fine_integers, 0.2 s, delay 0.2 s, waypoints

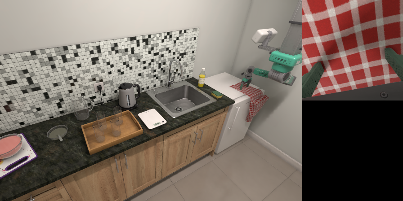R 353 -219 864, 0 0 -100, -1 -100 0, 110. Base. Camera -566 1566 1837, 72 -41 -57, -50 -87 -1
35274,-21888,86402,-31400,215,-69,10999,0,0,0

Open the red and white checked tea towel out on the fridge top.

28974,-21732,86097,-31364,138,82,11000,2,35,0
